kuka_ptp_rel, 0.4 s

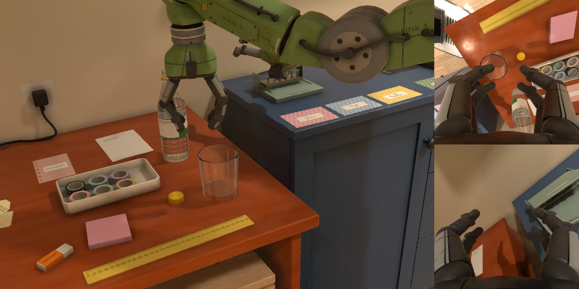R joints -23 -43 69 64 87 81 8, 524 -249 184, 67 -66 -33, -69 -41 -59, 92, tips 18 -54 147, 18 54 146, -18 54 146, -18 -54 146. L joints -10 4 56 52 120 148 -28, 544 118 173, -1 0 -100, 92 38 -1, 42, tips 18 29 146, 18 -29 147, -18 -29 147, -18 29 147. Torso joints 728. Camera 200 905 546, 32 -84 -44, -94 -33 -6

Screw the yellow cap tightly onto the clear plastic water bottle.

R: PTP_REL {A1 -4.76, A2 5.25, A3 -6.18, A4 -5.38, A5 -7.24, A6 -18.26, A7 -1.18}
R: GRIP(92.6)
L: PTP_REL {A1 1.38, A2 12.02, A3 -15.81, A4 1.03, A5 4.19, A6 -5.59, A7 27.31}
L: GRIP(42.4)
